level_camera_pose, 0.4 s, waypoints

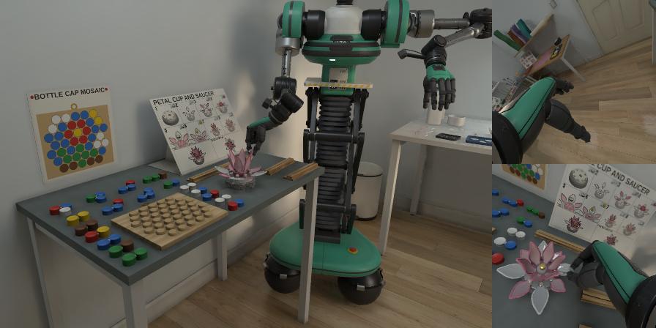R 25 372 1226, -20 96 -18, -73 -3 68, 0, tips 16 39 124, 16 55 125, 6 44 66, -10 42 59, -21 40 54. L 597 200 1174, -3 99 -14, 19 14 97, 96, tips 15 12 123, 21 -106 124, 4 -106 125, -13 -107 122, -28 -104 102. Base. Camera 476, 0 32 95, 100 -1 0
R506593556480596482427497568000t500500500i500500500m500500500r500500500l500500500 L649550544497599486519514597096t500500500i500500500m500500500r500500500l500500500 B500500500

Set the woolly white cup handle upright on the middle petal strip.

R504597554480596482427497568000t499504499i500496499m500500501
